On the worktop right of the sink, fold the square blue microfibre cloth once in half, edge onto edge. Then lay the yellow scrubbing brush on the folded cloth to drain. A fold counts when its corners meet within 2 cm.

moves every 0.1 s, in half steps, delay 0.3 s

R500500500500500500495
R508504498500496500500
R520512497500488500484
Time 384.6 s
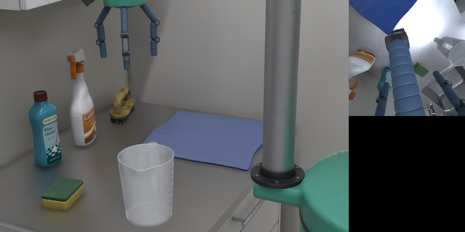C521 R469598592500600500588500453128e544460511

R536524494500478500500
R549536490500470500480
R559542488500466500500
R561542489500466500489
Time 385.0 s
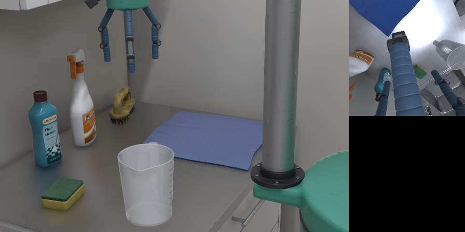C521 R473600591500600500592500461112e545459510

R559540490500466500500
R559544488500464500489
R559542490500464500500
R559542488499464498489
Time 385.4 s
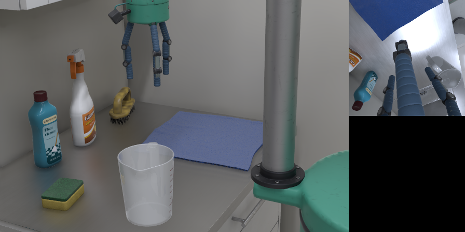C521 R484608589500600500598500482091e549459510

R556540491501464498500
R553538489502466499489
R551536490500466500500
R549536490499464498489
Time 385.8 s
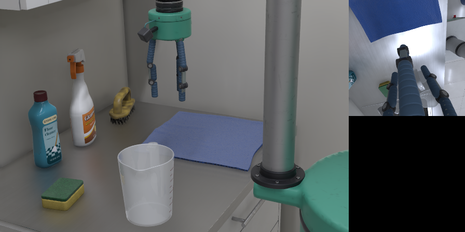C521 R496618587500600500600500510069e553459510

R545536492499464498500
R543534490500466500490
R544532494500466500500
R543534492500466500500
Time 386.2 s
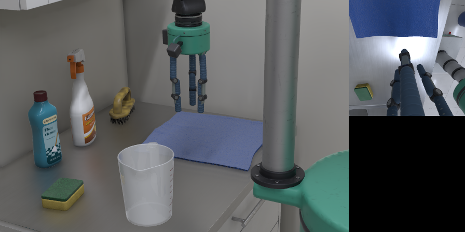C521 R507626585500600500593500536048e556459511

R553544489500468500500
R567556488502474499500
R577566487501476498500
R579570484499476498500
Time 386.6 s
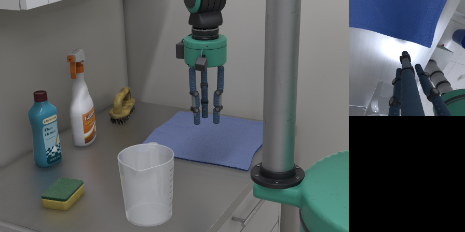C521 R516633583499600500582501558038e559461513

R569564487500478500500
R554552491502480499500
R537534492502484499500
R526524495501490498500
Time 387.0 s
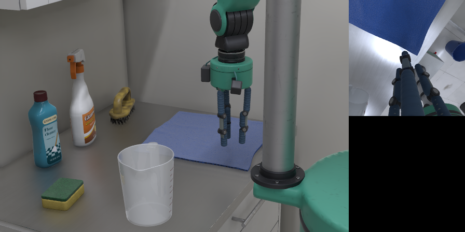C521 R532648580500600499569501572038e562465518

R516514498499494498500
hold
hold
hold
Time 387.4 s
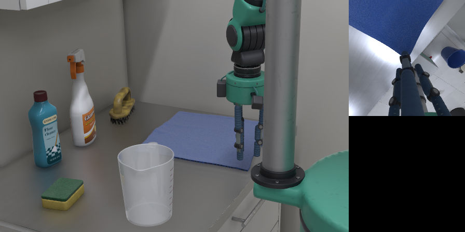C521 R540655579500600500562500579038e564469523

R500522500500502500500
R500542500
R500546500500502500500
R499532502
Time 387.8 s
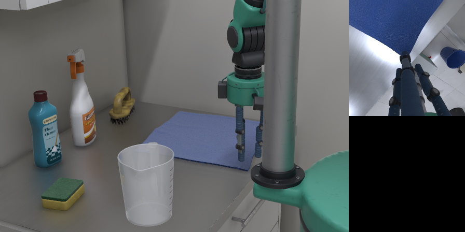C521 R540655579500600500561500579038e564469523

R500518500
hold
hold
R501502498
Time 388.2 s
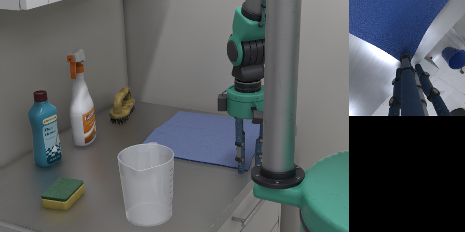C521 R540664579500600500562500578038e562475529

R500502500500500500462
hold
hold
hold
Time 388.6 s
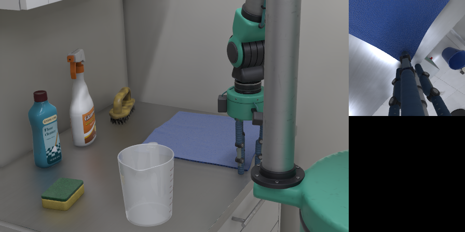C521 R540664579500600500562500578038e562475529

R501502498
hold
hold
R500502500
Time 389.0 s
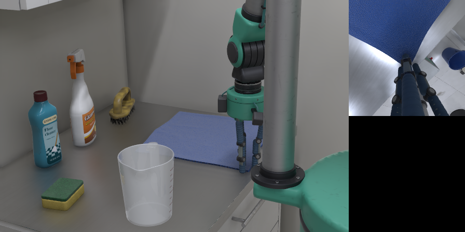C521 R540664580500600500562500578013e562475529

hold
R500504500
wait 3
R500504500
hold
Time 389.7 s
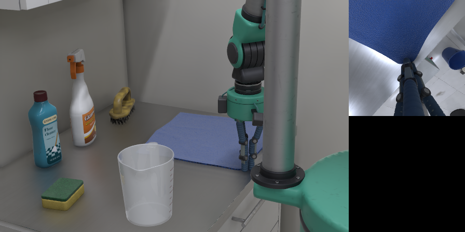C521 R540665579500600500562500578005e562475529

R500506500
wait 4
R501488510500508500500
R502470522500516500500
R500448537500526500500
R497434551500534500500
R492430560500536500500
R489434565499536498500
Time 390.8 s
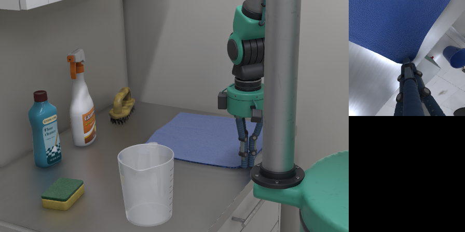C521 R540662581500600500566500575005e563474528

R488438568499538498500
R489438572500538500500
R496440574502536499500
R502442576502536499500
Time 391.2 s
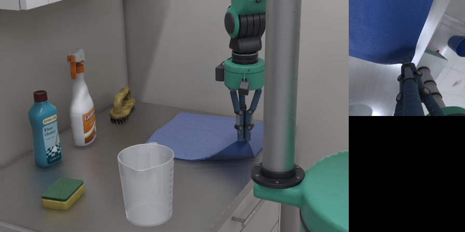C521 R539648593500600500583500556005e566469526

R509452576504536499500
R519462578506536500500
R530480579508538500500
R540496578508538498500
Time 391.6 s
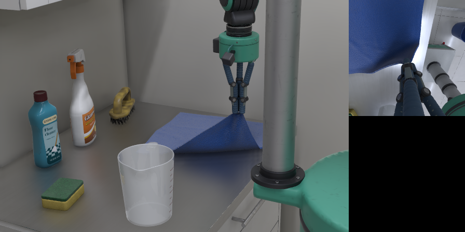C521 R538635609500600500595500531005e567467528

R551512573508536498500
R558520567508536500500
R566528558509536502500
R566536552508536500500
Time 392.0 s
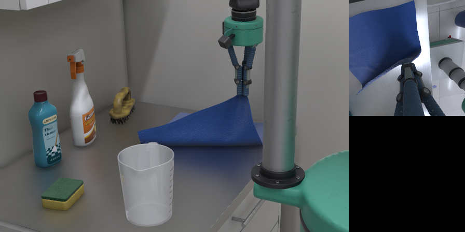C521 R544630626501600504600499503004e570469534

R564548543508536500500
R558558536508536500500
R549570528507536502500
R541576522505536503500
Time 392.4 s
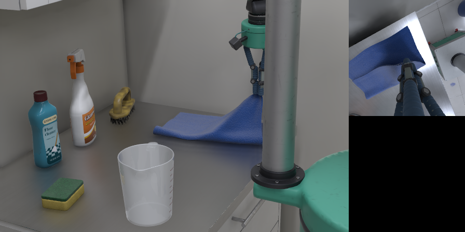C521 R558637640503600508596500474004e576476544

R528572513505532503500
R519562507504526501500
R511548503502518501500
R507536502501514502500
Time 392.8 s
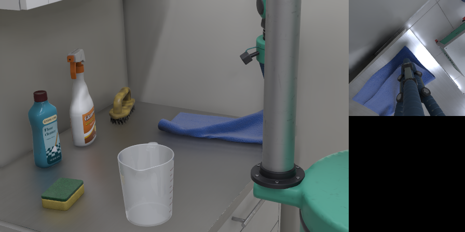C521 R568650646503599510588502452004e579484551

R502518501
hold
hold
hold
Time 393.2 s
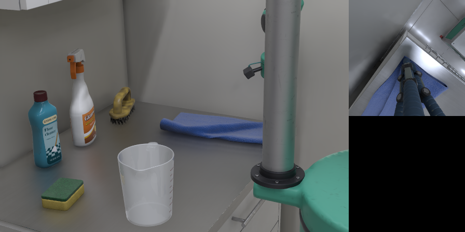C521 R571661647503599511579504439004e579491556

R499500498500500500526
hold
hold
hold
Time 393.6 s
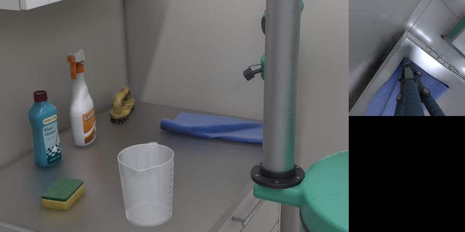C521 R571662647503599511579504438004e579491556

hold
hold
R500498500500500500508
R502488499
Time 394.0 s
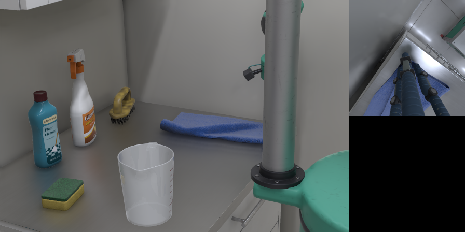C521 R570662647503599511579504438030e579491556

R502478499
R500478500
R500486500
R500492500
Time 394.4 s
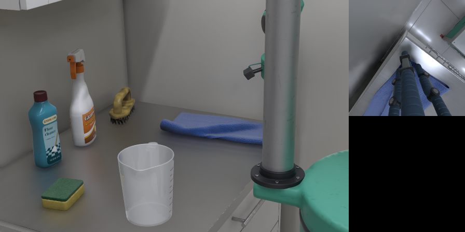C521 R571660647503599511579504438038e579490556

R500496500
hold
hold
R488482503
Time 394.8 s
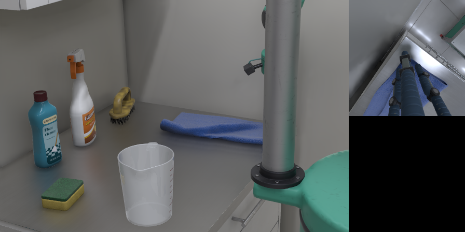C521 R571658647503599511579504438038e580488554

R473470507
R449472516498490501500
R427486522496482499500
R410494529496480499500
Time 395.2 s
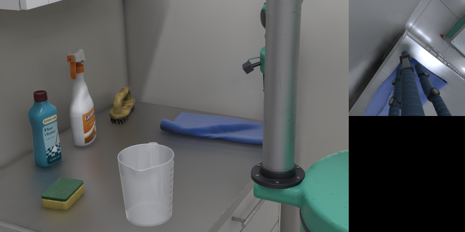C521 R569656647503599511579504438038e579488554

R402498529496480501500
R402498529494478502500
R402502529494478502500
R400500530496480501500
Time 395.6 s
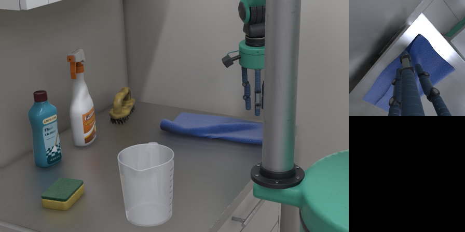C521 R553653652503600509585502448038e572489555

R402500529496480501500
R403498531497480503500
R402500529497480503500
R402500529496480501500
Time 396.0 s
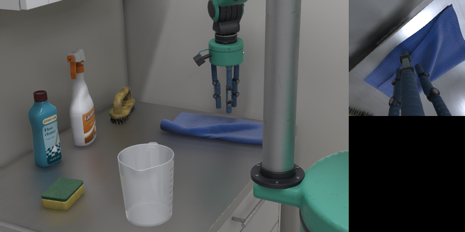C521 R532653658502600505592500462038e561496560

R404500529496480501500
R420500524496484501500
R440498517499488502500
R460500513499492502500
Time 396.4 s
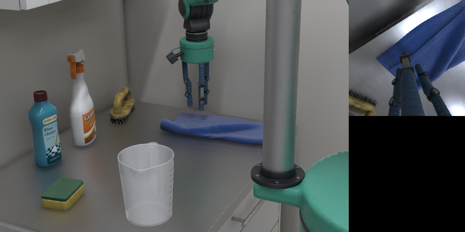C521 R511653665501600502597499476038e551506565

R473500507499494502500
R485500504
hold
R500498500
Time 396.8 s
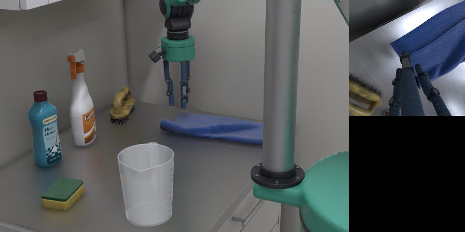C521 R499653668501600500599499484038e544514568

hold
R500502500
R504520499
R508540500
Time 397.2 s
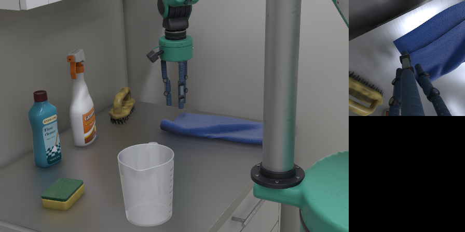C521 R497653669500600500599500485038e543515568

R506546500
R502536501
R501524498
R502516499
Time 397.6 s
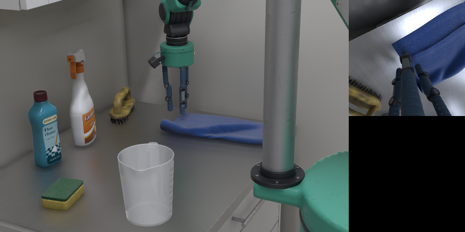C521 R498658669500600500599500485038e543517569

hold
hold
R500500500500500500462
hold
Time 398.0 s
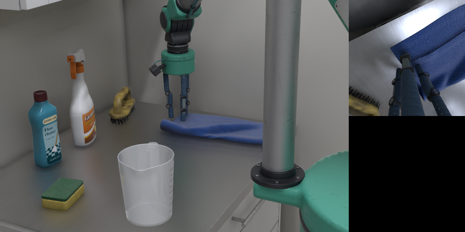C521 R499663669500600500599500485038e543521570

hold
hold
hold
hold
hold
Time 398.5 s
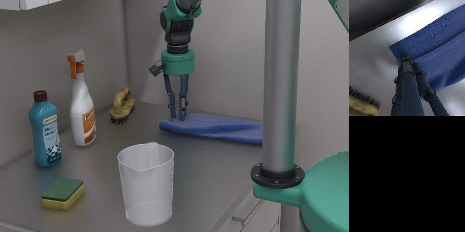C521 R499663669500600500599500485013e543521570

hold
R502480499505500505500
R502458499513500509500
R508430498518502512500
R512416499519502516500
R516408500519500516500
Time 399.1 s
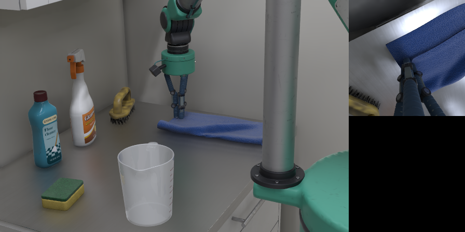C521 R499663669499600501599501485005e543519570

R519414503518500514500
R515460523511500509500
R509510541
R501556549
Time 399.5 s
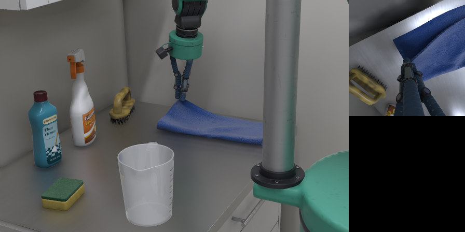C521 R501646669488598515598514486005e550501560

R497574540502500499500
R495570528504500501500
R495562520
R497548511
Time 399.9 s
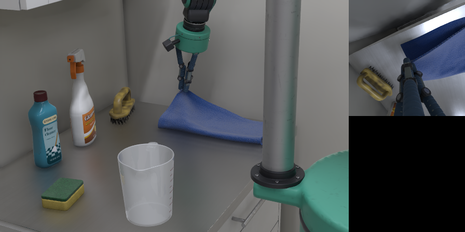C521 R503647677485597519597518486005e552506565

R498534507
R499518502
hold
hold
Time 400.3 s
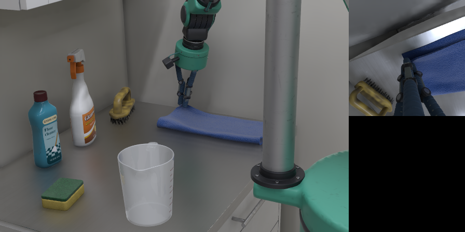C521 R502658680484597520597519487005e551513568

hold
R500500500500500500525
hold
hold
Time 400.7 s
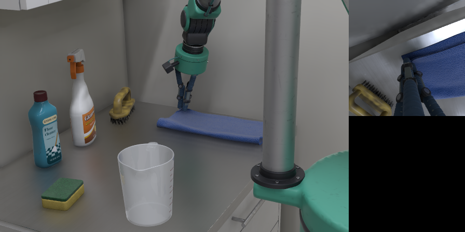C521 R502661681484597520597519487005e550515569

hold
hold
hold
R500498500
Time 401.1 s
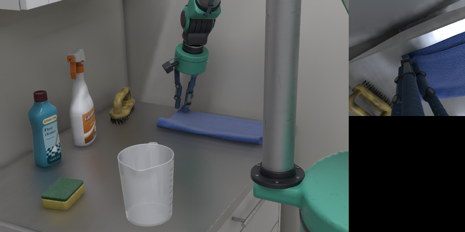C521 R502661681484597520597519487030e550515569

R498488499504494499500
R496476499509486495507
R491462498514478492500
R487456499518474489512
R481450499520472488500
R476452496518470489517
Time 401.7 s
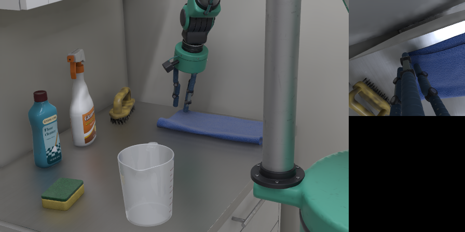C521 R501658681484596523598518492031e550512567

R470456496518470489500
R465460495520470488503
R452464492520470488500
R441468489520470488500
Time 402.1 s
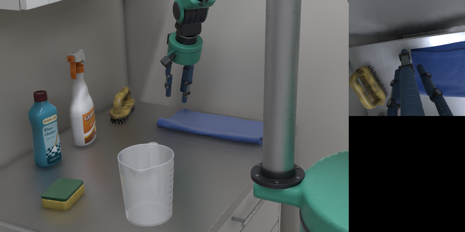C521 R497649680486594532598510515048e548504561

R428476489520470488500
R413482487520470488505
R402488484520470488500
R400490484518470489500
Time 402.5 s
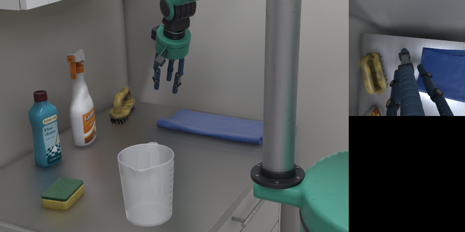C521 R486640679485589544592496539051e542499554

R417492484514476492500
R433492490513482494500
R454496492509486495500
R471498493506490498503
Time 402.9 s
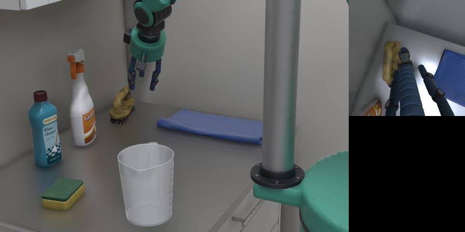C521 R468638676483584551582483555056e535501550

R487498497
R496498499
hold
hold
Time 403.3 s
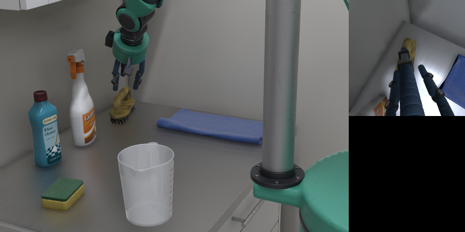C521 R457637674480581555574476562056e531503547

hold
hold
R494516510
R487534520500498500500
R482554532
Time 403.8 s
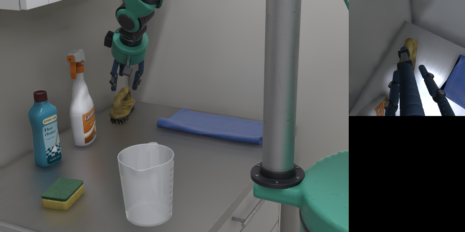C521 R457637674480581555574476562059e531503547

R481556536
R486546531
R490534524502498499460
R496518516502498499460
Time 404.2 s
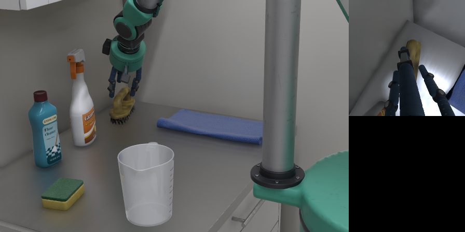C521 R454645679480581554574476563059e528509551

R496510509500500500460
hold
R500500500
R502498499502500501460
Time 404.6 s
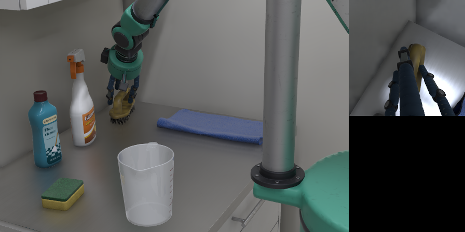C521 R452652683480581555573476564059e526518556

R502500499500500500490
R500500500500500500490
R500500500500500500490
hold
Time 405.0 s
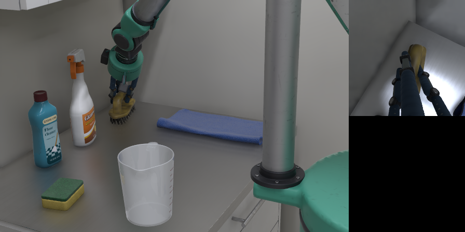C521 R452652683479581555574476563037e526519556

hold
hold
hold
R507482496
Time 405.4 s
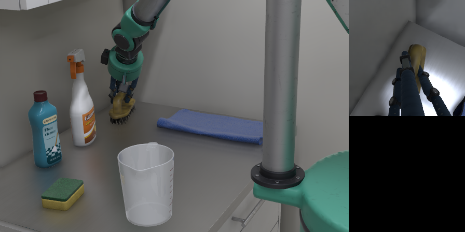C521 R452652683479581555574475563037e526519556

R518464491
R541444482
R558446476498496501500
R550462478498488499500
R533482483498480499500
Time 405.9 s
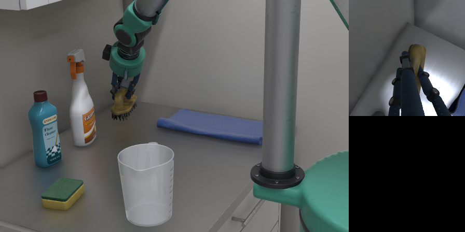C521 R454647682479581555574476563037e527516555

R525496487498478499500
R530496488500480500500
R534494487500482500500
R535500484500482500500
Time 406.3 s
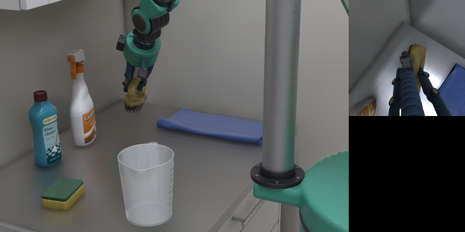C521 R463641678474581552567476571037e534503553

R535498484500480500500
R544498479500478500500
R550496478500474500500
R557498474500472500500
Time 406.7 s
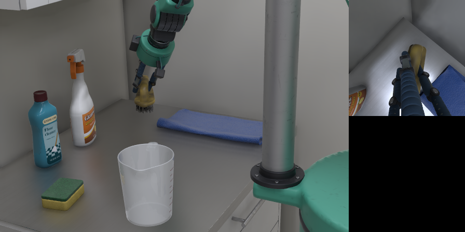C521 R470641675467581548557476579037e540498554

R562496470500468500500
R568498467500466500500
R569498466498464501500
R570498468498464501500
